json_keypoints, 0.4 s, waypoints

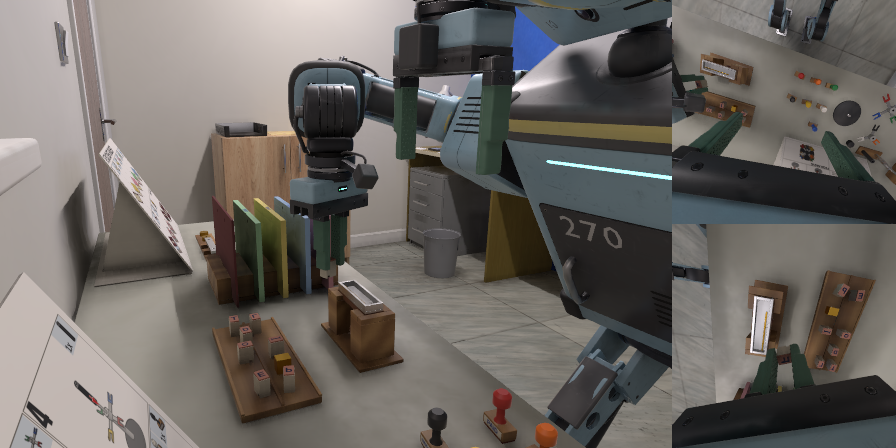R 444 -227 139, 0 0 -100, 95 31 0, 19. L 432 -6 312, 0 0 -100, 0 100 0, 110. Base. Camera 735 349 365, -45 -86 -26, -89 46 -1
{"right": {"points": [443.2, -226.7, 258.7, 425.2, -232.9, 138.7, 462.3, -220.9, 138.8]}, "left": {"points": [432.2, -6.4, 432.5, 432.2, 58.5, 312.4, 432.2, -71.5, 312.5]}, "base": [0.0, 0.0, 0.000]}

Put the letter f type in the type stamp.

{"right": {"points": [408.1, -235.3, 256.9, 398.3, -235.5, 136.9, 418.4, -235.0, 137.0]}, "left": {"points": [432.2, -6.3, 432.5, 432.1, 58.7, 312.5, 432.2, -71.3, 312.5]}}
